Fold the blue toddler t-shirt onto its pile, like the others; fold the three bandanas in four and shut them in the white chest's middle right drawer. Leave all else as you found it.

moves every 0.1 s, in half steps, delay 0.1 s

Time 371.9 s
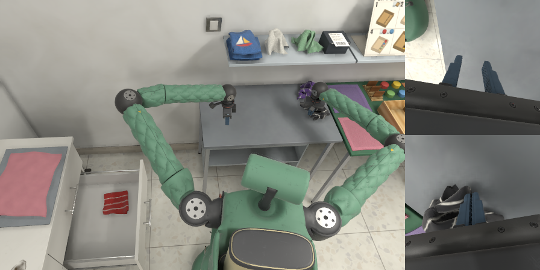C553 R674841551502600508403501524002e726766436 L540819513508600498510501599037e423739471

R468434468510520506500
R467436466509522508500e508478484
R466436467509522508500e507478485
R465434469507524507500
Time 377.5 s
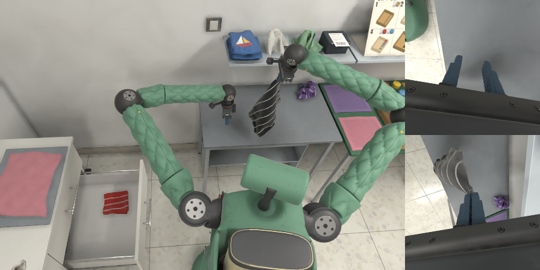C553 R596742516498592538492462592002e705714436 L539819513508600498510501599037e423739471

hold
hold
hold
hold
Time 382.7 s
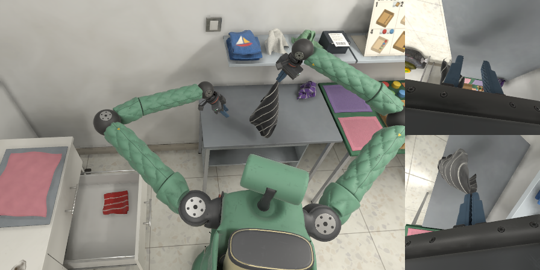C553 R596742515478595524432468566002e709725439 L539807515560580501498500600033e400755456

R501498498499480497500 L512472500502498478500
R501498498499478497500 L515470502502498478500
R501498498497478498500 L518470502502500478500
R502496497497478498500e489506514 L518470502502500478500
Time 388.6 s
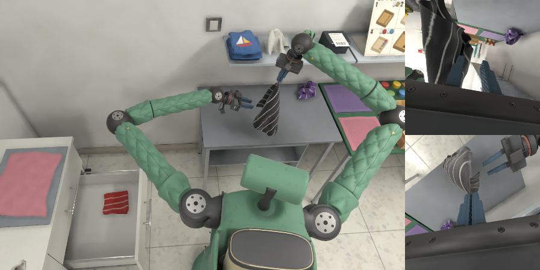C553 R597742515476597507406475525002e705729445 L573795519592538507493499600032e408769467

L542512500500500500496
L539512501
L533512499
L523508500
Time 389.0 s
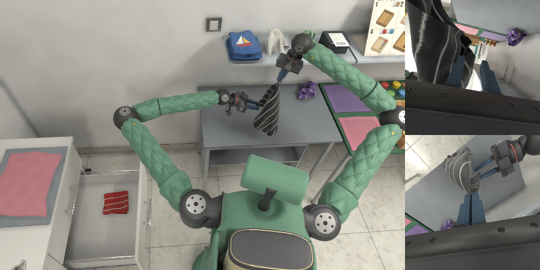C553 R597742515476597507406475525002e705730445 L582798520592538506493499600029e415767473

hold
hold
L499496497
hold
hold
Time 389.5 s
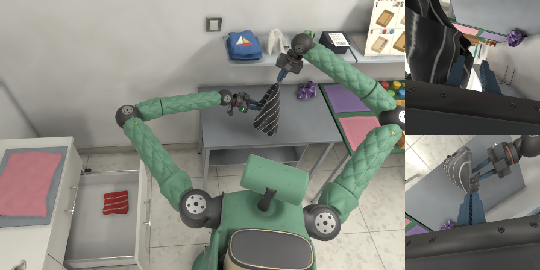C553 R597742515476597507406475525002e705730445 L584799520592538507493499600029e418767474

hold
hold
L498496499
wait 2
L502498497
hold
L501498498500500500471
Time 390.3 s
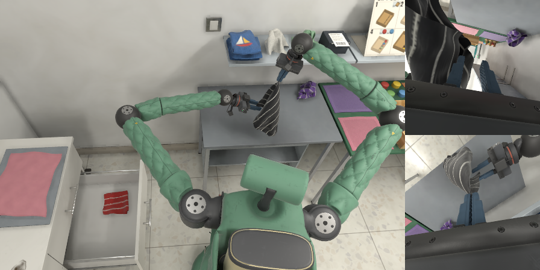C553 R597742515476597507406475525002e705730445 L584799520592538507493499600029e418767474

L499496497
hold
hold
hold
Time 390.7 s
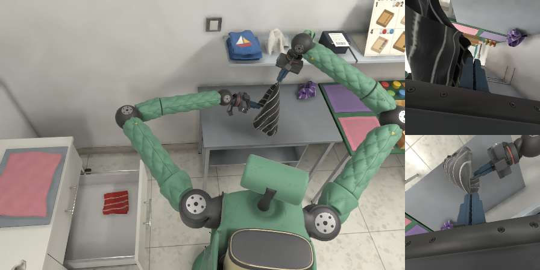C553 R597742515476597507406475525002e705730445 L583799520592538507493500600002e418767474

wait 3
R504500498 L490496496500500507500
R506502499501498503500 L479492496499502516500e499468497
R510506499501498506500 L465484495500502523500e498450492
R514510497501498506500 L458482495498502529500e502440489
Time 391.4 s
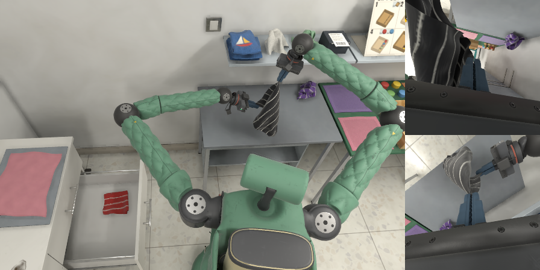C553 R597742515475596507407473524002e706730445 L580798520589545506494499600002e417763473

R514514497501498506500 L454480498497504531500e505440489
R511512497501496506500 L454474498498504534500e506442490
R511514497501496506500 L455474496498502534500e511446493
R509518496502498508500 L455474496498502534500e513448494
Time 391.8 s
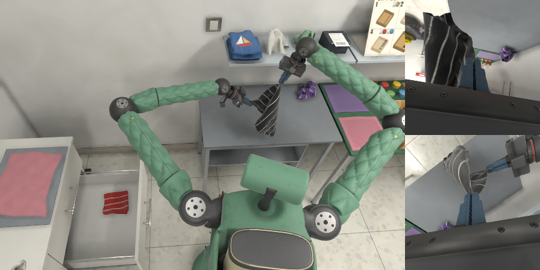C553 R600746515470595508407469522002e710734443 L570793520577564503496499600002e415749469

R509520496502498508500 L455468496499504532500e515452495
R509520496502498508500 L458464495499506532500e518454497
R508522495503500511500 L457458494501508533500e521452496
R508526495503500511500 L457454494501510533500e523456498
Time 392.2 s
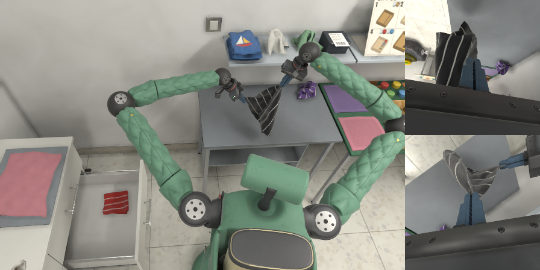C553 R602751515464593509409463520002e714739441 L560786520559581500500500600002e417737466

R509528494503500511500 L458450495500510531500e524456499
R506532494503500511500 L460450496500510531500
R504532493503500511500 L465450495502510532500
R501532494503500511500 L471454494502510532500
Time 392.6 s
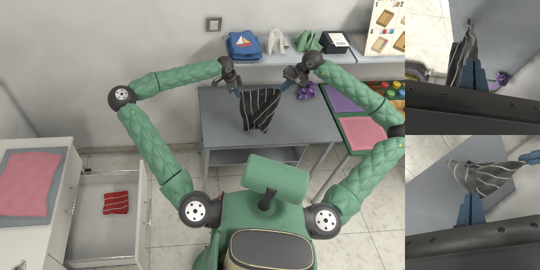C553 R603758514457590511413456520002e720746438 L550776519539592498507500600002e420726463

R499530494503500511500 L482458496503512530500e544456508
R499528494503500511500 L489462495505516526500e548458511
R496528495503500511500 L497464493507520523500
R493528496503500511500 L501466494508524521500
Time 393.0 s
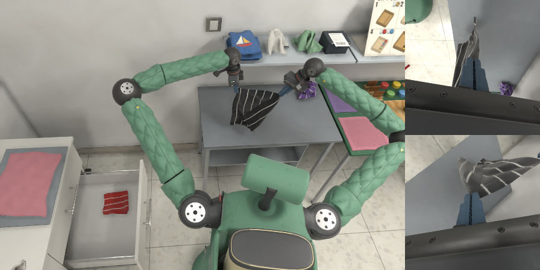C553 R603765513450586512416448519002e724752435 L546767519519598498517499599002e427716462

R493528496503500511500e510530495 L503466495511524521500
R493526496503500511500e512526491 L505468496510524518500
R491528495503500511500 L509468494510524518500
R491528495503500511500 L509468496509524520500
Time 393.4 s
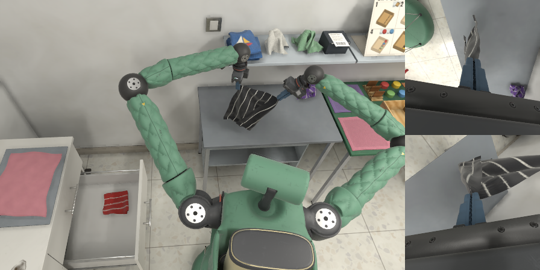C553 R602772513443581514421441518002e727758432 L547760519505600502535496594002e434709463

R490528496503500511500 L510470495509524520500e549472509
R490528496503500511500 L510472495511522521500
R489524495503500511500 L512472496511522521500
R489522495503500511500 L511474497509524520500
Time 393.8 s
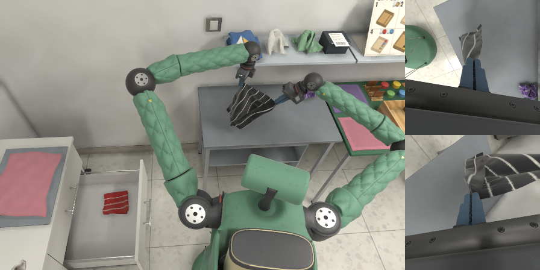C553 R600778512436576515426435516002e730764430 L549754519491599510551496586002e442702462

R489522495504500509500 L511474497509524520500
R489520495504500509500 L508474498510524518500
R489514495503500511500 L508476495510524518500e537480501
R488512497503500511500 L505478496510524518500e533480499
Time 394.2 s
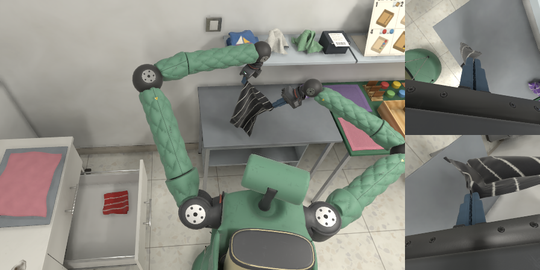C553 R598783512431570517432429515002e731769428 L552748519479596520567499575002e449697462

R486512496503500511500 L507478497512526515500
R484512495502500508500 L507480497515526509500
R484510495502500508500 L507482497515526507500
R482508496502500508500 L507482497515528507500
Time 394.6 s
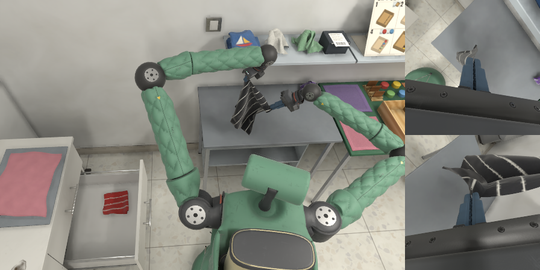C553 R596786511426564518437423514002e732773427 L554744520475591534580500561002e452693460

R482508496502500508500 L508482498515528507500e498500499
R480508495502500508500 L508482498515528507500e498498496
R478506494504500509500e497514505 L507482497515528507500e494500499
R478506494504500509500 L508484495514528504500e493504500
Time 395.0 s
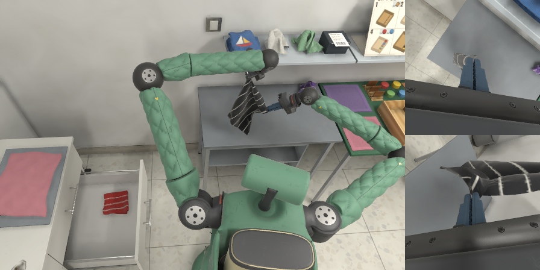C553 R592789511422559519442419512002e732777427 L556741520479585548591499542002e451692458

R475506494502500508500 L508484495513528506500
R475506494502500508500 L508486495515528507500
R474502496502500508500 L507486497515528507500
R475500494502500508500 L507488497513528506500
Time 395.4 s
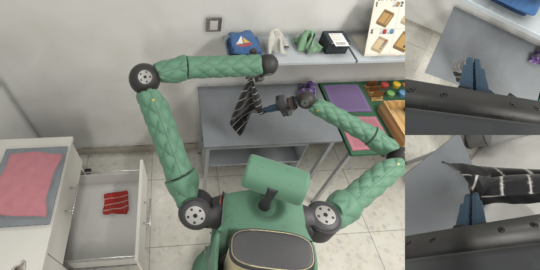C553 R587790510418553520448415511002e732779428 L558738521486579560597500522002e448691456

R477500495502500508500 L505490496511522505500
R482498496501500506500 L502492497510516504500
L502494497
hold
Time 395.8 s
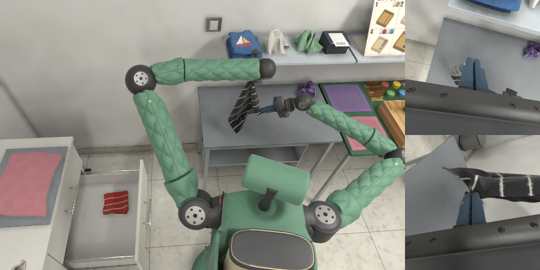C553 R583791510415549521452413510002e731782429 L559737521493573568600502508002e444693455

hold
L497498498500502500500
hold
hold
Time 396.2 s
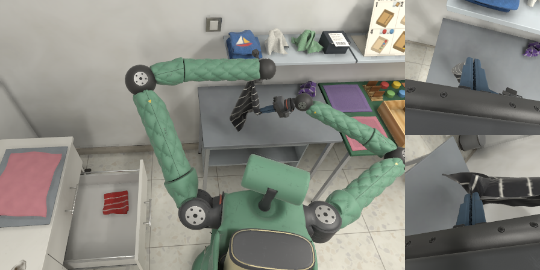C553 R583791509415549521452413510002e731782429 L559737521494573568600502507002e444693455

hold
hold
R497498498 L497496498
R494498499
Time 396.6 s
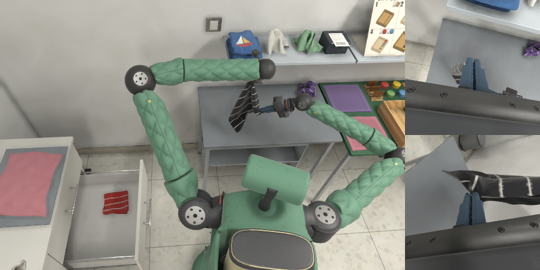C553 R583791509415549521452413510002e731782429 L559737521494573568600502507002e444693455

hold
L497498498
L497498498
hold
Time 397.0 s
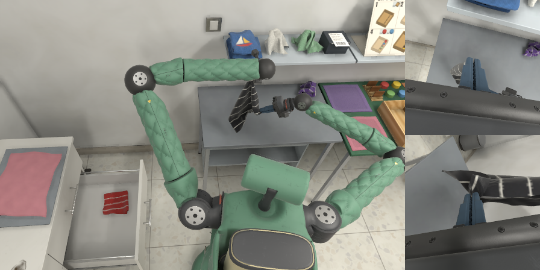C553 R582791510415549521452413510002e731782430 L559737521494573568600502507002e444693455

hold
hold
hold
hold
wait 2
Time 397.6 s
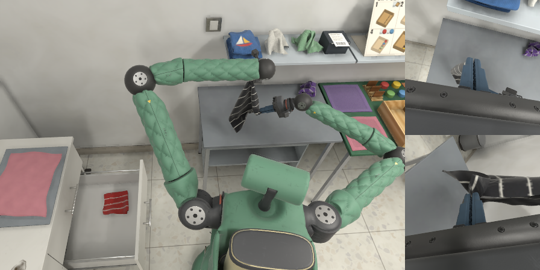C553 R582791510415549521452413510002e731782430 L559737521494573568600502507002e444693455

hold
hold
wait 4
R497496498500500500524
hold
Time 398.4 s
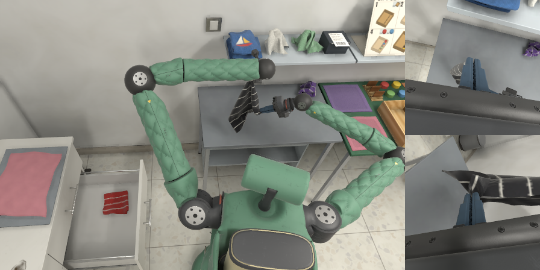C553 R582791510415549521452413510002e731782430 L559737521494573568600502507002e444693455

hold
hold
hold
hold
